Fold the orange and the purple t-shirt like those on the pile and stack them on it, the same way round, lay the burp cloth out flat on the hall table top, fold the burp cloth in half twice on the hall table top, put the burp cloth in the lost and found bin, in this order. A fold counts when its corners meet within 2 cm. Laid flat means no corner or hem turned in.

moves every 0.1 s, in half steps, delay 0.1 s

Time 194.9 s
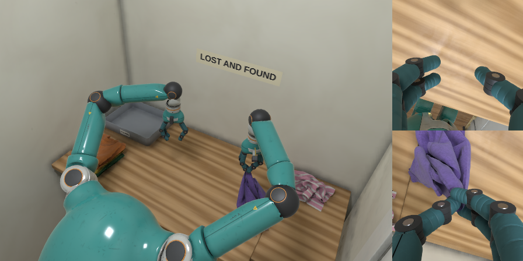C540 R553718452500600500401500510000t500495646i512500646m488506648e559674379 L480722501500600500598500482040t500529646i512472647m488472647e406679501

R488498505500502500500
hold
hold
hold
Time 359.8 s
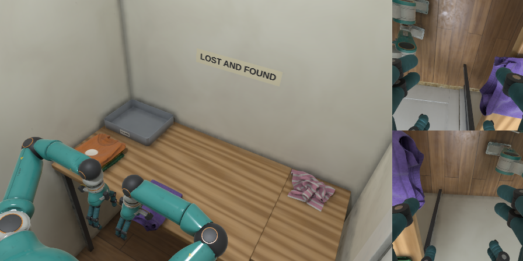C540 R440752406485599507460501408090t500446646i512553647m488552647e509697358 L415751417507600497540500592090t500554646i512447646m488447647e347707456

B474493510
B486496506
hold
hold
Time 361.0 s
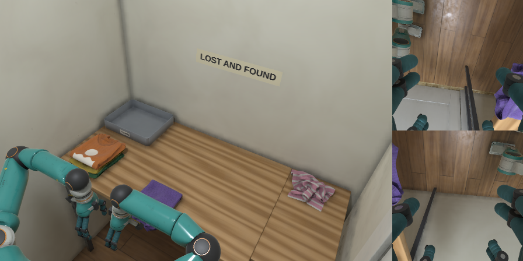C540 R437753401486598510461504408090t500446646i512553647m488553647e506697352 L412752411507600499539498592091t500554646i512447646m488447647e344707448

R520512511517502498500t500498500i500502500m500502500 L522512520517502498500t500502500i500498500m500498500
R523514516519504496500 L524516526521502499500
R522516518521504497500t500498500i500502500m500502500 L526516529525502498500t500502500i500498500m500498500
R525520516524504495500 L526516529525504498500
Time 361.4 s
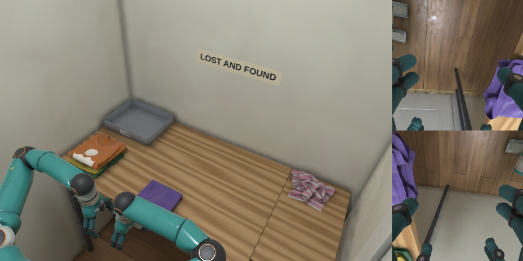C540 R441756405488596524459518410094t500444646i512555647m488555647e510698348 L418755417509599515540483590094t500556646i512445647m488445647e350708449

R525520514526504496500t500498500i500502500m500502500 L526516527525504498500t500502500i500498500m500498500
R523518516526504496500 L525516525527504498500
R520518519524504495500t500498500i500502500m500502500 L521518524527504498500t500502500i500498500m500498500
R520522519524504495500i500502500 L520520521526502496500
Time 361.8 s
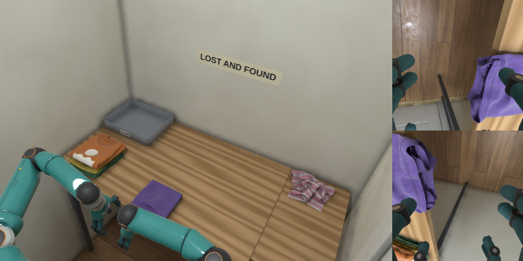C540 R447760409493590542458535417098t500442646i512557647m488557647e514701344 L423759423511594533542465584098t500558646i512443647m488443647e357710449

R518522519524504495500t500498500i500503500m500503500 L519520517526502496500t500502500i500498500m500497500
R517522514524502493500i500502500e505512495 L519520515524502493500e527496498
R517522514523502491500t500498500i500502500m500503500e507516496 L517522516525500492500t500502500i500498500m500497500e521486497
R517524514523502489500e504516499 L515522516525500492500e523498497
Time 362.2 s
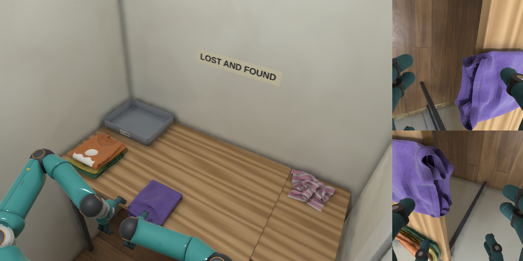C540 R451764413498582558458552425102t500440646i512559647m488559647e516705342 L427763427516585550541448575102t500560646i512441647m488440647e363710449

R518526512523502489500t500497500i500503500m500502500e509534498 L515526514523500491500t500503500i500497500m500498500e528514496
R516524512523500489500i500502500e509542498 L516526512523500489500i500498500e530510495
R516528512523500489500t500498500i500503500m500502500e506546499 L514528512523500489500t500502500i500497500m500498500e530502493
R513526513525502490500m500502499e501542502 L512526511523500491500e534496494
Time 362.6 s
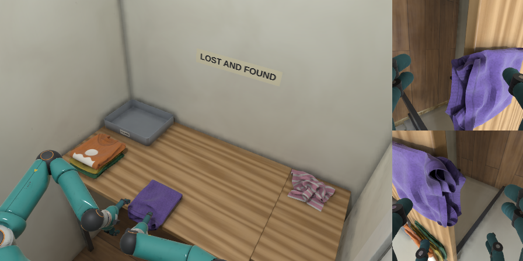C540 R455770416505570571463567436107t500437646i512562647m488561647e517713342 L431769430522573564536433565108t500563646i512438647m488439647e369711448

R512528511523502489500t500498499m500502499 L510528511523500491500t500502500i500498500m500498500e537496492
R508526508521502491500 L508526508523500491500e542498489
R507520504518500492500i500501500 L509522506518500492500e537494490
R505516503514500493500t500499500m500501500 L507518506514500495500e529498492
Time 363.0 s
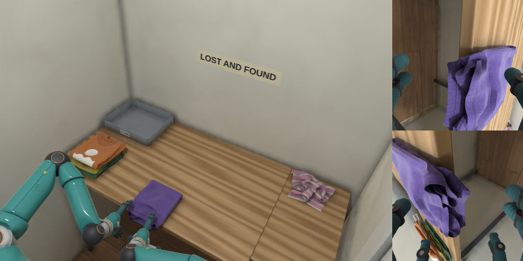C540 R457775418510558581468579448111t500435645i512563647m488563646e517722342 L433774433526561575531421553111t500565646i512437647m488437647e377711446

R505512503510500494500 L503514503509500496500e522498493
R503506503
L500502500502500500500
hold
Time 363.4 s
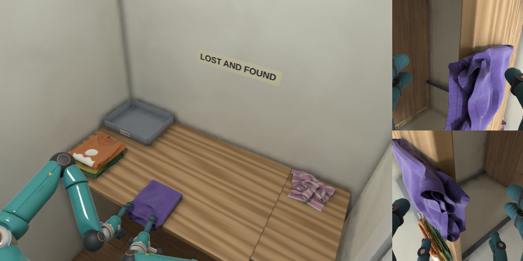C540 R458776419512554583470582451112t500435645i512564647m488564646e517725342 L433776433527557578530418549112t500565646i512437647m488437647e381710445

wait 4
R502500500
hold
hold
hold
R503500505 L501500504
R504500509 L504500509e500486498
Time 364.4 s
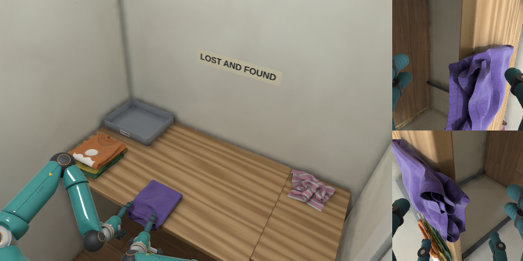C540 R458777419512554583470582451112t500435645i512564647m488564646e518724342 L434776433527557578530418549112t500565646i512437647m488437647e380710445

R507500512 L507500514e500474498
R510498517 L510498517e501476496
R511498521 L513496522
R512500526 L515498524
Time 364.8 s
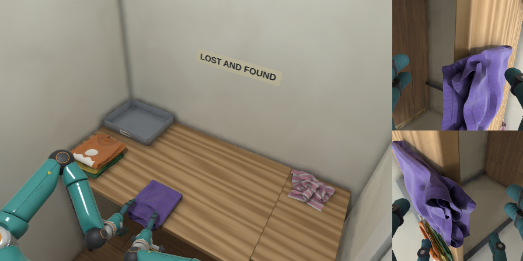C540 R460776422512554583470582451112t500435645i512564647m488564646e518724342 L435775436527556578530418549112t500565646i512437647m488437647e381707444

R514498526 L517498525
R515496524t500501500 L515496522
R517496525 L515494522
R517496523t500503500i500497500m500497500 L515494524t500497500i500503500m500503500
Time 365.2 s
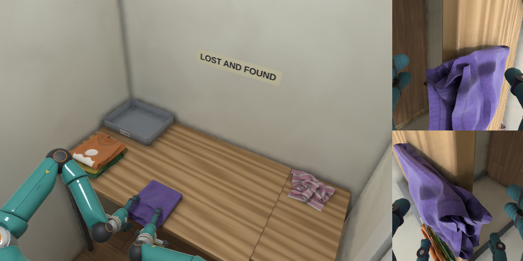C540 R463776428512554583470582451112t500435645i512564647m488564646e518723342 L439775442527557578530418549112t500565646i512437647m488437647e379706444

R516494520t500507501i500496500m500495501 L515494522t500492501i500504501
R514492518t500503500i500498500m500497500 L512494519t500496500i500502500m500501500e494488501
R508492508t500503500i500496500m500495500 L506494510t500497500i500504500m500504500
R500494500t500505500i500492500m500492500 Lt500495499i500507499m500508499
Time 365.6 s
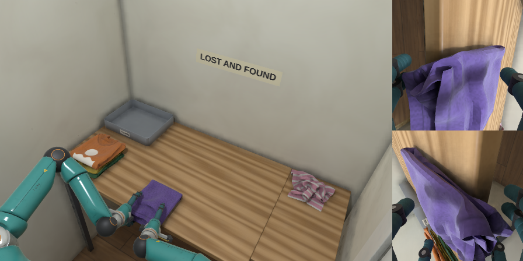C540 R466774432512554583470582451103t500440646i512560647m488559647e518721341 L442773446527557578530418549103t500560646i512440647m488439647e377704445

R497496495t500503500i500498500m500498500 L499496498t500498500i500501500m500502500
R497496495t500513501i500490501m500490501 L499496498t500487501i500509501m500509501
R499498498t500501500i500496500m500495500 Lt500499500i500504500m500505500
Rt500500499 Lt500500499i500503499m500503499
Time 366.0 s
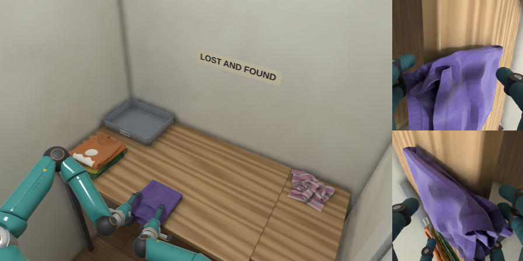C540 R466774431512554583470582451085t500449646i512551647m488551647e518721341 L441773446527557578530418549086t500551647i512448647m488448647e377703445

Rt500499499i500499499 Lt500502499i500501499m500501499
Rt500501500i500501500 Lt500498500
Rt500510501i500492500m500491500 Lt500492500i500508500m500508500
R499500498t500505500i500495500m500496500 L499500498t500495500i500505500m500505500
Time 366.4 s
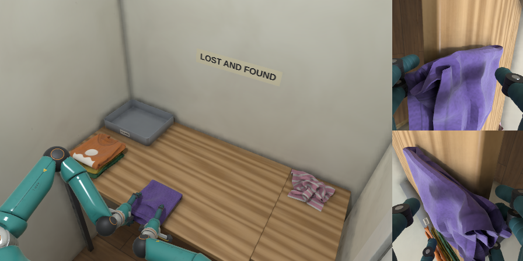C540 R466774431512554583470582451083t500449646i512550647m488548647e518721341 L442773446527557578530418549083t500551646i512450646m488451646e377703445

R497500495t500507500i500493500m500495500 L496500493t500493500i500505500m500505500
R497500495t500507500i500496500m500495500 L496500493t500493500i500505500m500505500
R497500495t500508500i500492500m500491500 L498500493t500492500i500509500m500509500
R497500495t500507500i500495500m500495500 L497500495t500493500i500510500m500505500
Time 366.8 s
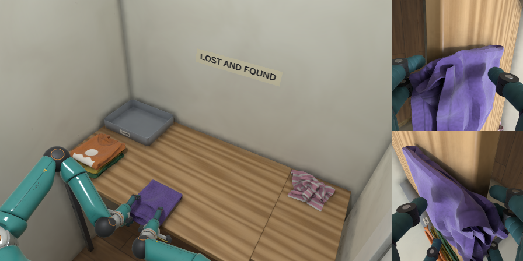C540 R465774430512554583470582451066t500458646i512542647m488541647e518721341 L441773444527557578530418549067t500542646i512458647m488458646e377703444

R495500495t500506500i500492500m500493500 L497500495t500490500i500508500m500508500
R496500493t500505500i500489500 L497500495t500498500i500502500m500502500
R494502492t500508500i500488500m500491500 L498502493t500493498i500506499m500508499
R495502495i500496500m500495500 L498504493t500496500i500503500m500503500
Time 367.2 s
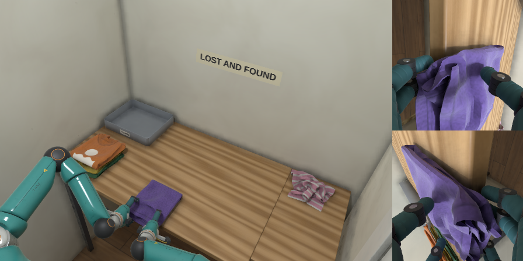C540 R464774429512554583470582451053t500464646i512533647m488535647e518721341 L440773444527557578530418549055t500536646i512464647m488463646e377704444

R497504495t500508498i500496499m500493499 L498504493t500488500i500511500m500511500
R497504495t500504500i500496500m500496500 L496504493t500489501i500511501m500511501
R497506495t500510500i500489500m500489500 L497504495t500488500i500512500m500512500
R497506497t500511500i500488500m500488500 L497506497t500489500i500512500m500512500
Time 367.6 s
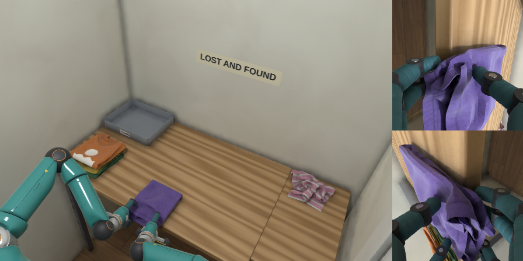C540 R464775428512554583470582451035t500474646i512525647m488526647e518722341 L439774442527557578530418549029t500522646i512477647m488476647e378705444

R497504497t500505500i500494500m500495500 L497506497t500494500i500505500m500505500
R497504497t500505500i500494500m500494500 L497506497t500495500i500505500m500505500
R497506497t500504500i500495500m500495500 L497506497t500494500i500505500m500505500
Rt500505500i500494500 Li500505500m500505500
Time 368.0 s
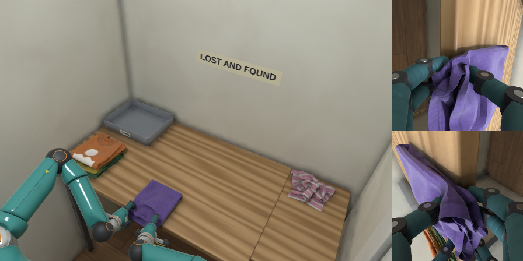C540 R463776427512554583470582451018t500482645i512516647m488517647e518723341 L439775441527557578530418549015t500515646i512484647m488483647e379706444

Rt500505500i500494500m500494500 Lt500493499i500506500m500505500
Rt500505500i500494500m500495500 Lt500497499i500506500m500506500
Rt500506500i500494500m500494500 Lt500498499i500506500m500506500
Rt500506499i500499499m500494499 Li500507499m500507499
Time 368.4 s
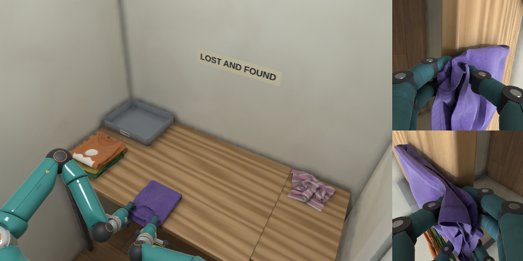C540 R463776427511554583470582451009t500485646i512511648m488512647e518723341 L439775441527556578530418549010t500515647i512489648m488488647e379706444

Rt500502499m500494499 Li500507499m500507499
Rm500493500 Li500507499m500507499
Li500507499m500507499
Rm500493499 Li500507499m500502499
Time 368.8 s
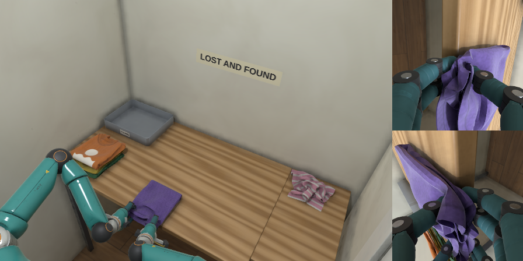C540 R463776427512554583470582451008t500484647i512511647m488508648e518723341 L438775441527557578530418549008t500517647i512493648m488492648e379706444

Rt500504498m500496498 Lt500489496i500506497m500507497
Rt500509497i500495499m500494497 Li500506497
hold
Lt500489496
Ri500496498
hold
R500498500 L500500502
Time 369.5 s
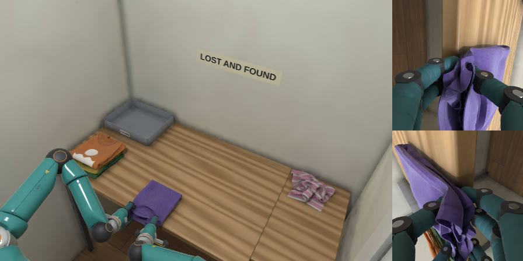C540 R463776427512554583470582451006t500485646i512510646m488506647e518723341 L438775441527557578530418549007t500517647i512495647m488492647e379706444

R500494498 L500496500
R500492498 L500492500
R500492500t500509497i500496499m500493497 L500492500
R500492500t500509496 L500492500
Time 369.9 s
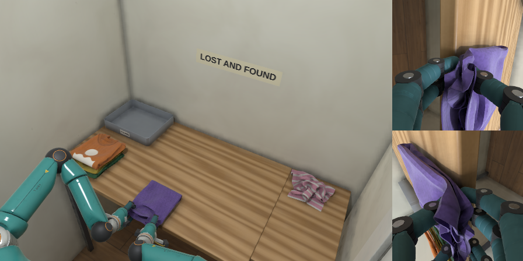C540 R463774427512554583470582451005t500486646i512509646m488506647e518722341 L438774441527557578530418549006t500516647i512495647m488493647e378705444

R498492500t500510496i500495499m500492497 L500492500
R498492500t500511495i500495498m500491496 L500492498
R500492500t500512495i500494498 L500492498t500489496i500506497m500507497
Rm500490496 L500494500t500488496i500507497
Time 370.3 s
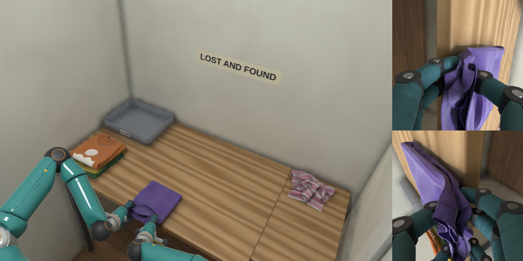C540 R463772427512554583470582451004t500486646i512508646m488506647e518721341 L438772441527557578530418549005t500516647i512495647m488493647e378704444

Rt500513494i500493497 Lt500487495m500508497
Rt500514494m500489495 Lt500487495i500508497
Rt500515494i500493497m500488495 Lt500486494i500509496m500509496
Rt500516493i500492497 Lt500485494i500510496m500510496
R500494500498502501500i500492496m500487494 L500494500498500501500e499490498
R500486500495502503500t500517492i500491496m500486494 L500486498495500503500e495478497
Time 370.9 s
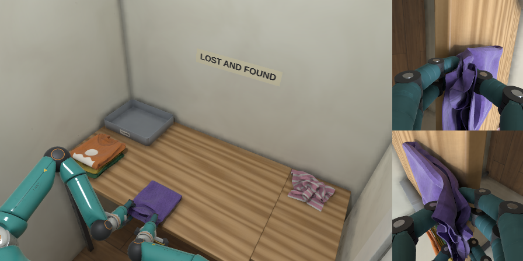C540 R463772426512554583470582451003t500487646i512508646m488506647e518720341 L438772441527557578530418549005t500516647i512494647m488493647e377703444

R501474502492500506500t500518491m500485493e501466496 L502474499491500504500
R504466501488500507500t500519491i500490496 L502464500486500507500
R501454502486500509500 L503456505486500509500i500510495
R499452504481500510500i500489495m500484492 L502454507483500512500
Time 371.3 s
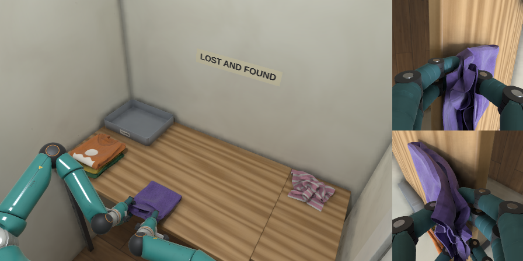C540 R463766427509561579466576445003t500487646i512507645m488506647e518711340 L439765441524564573534424555005t500515647i512494647m488493647e373696444

R502448511481500512500t500520490 L506450510481500512500
R507448514483500512500 L509450513481500510500
R513450515483500510500m500483492 L511450515483500510500
R516452518483500510500t500521490i500488495 L512450517483500510500
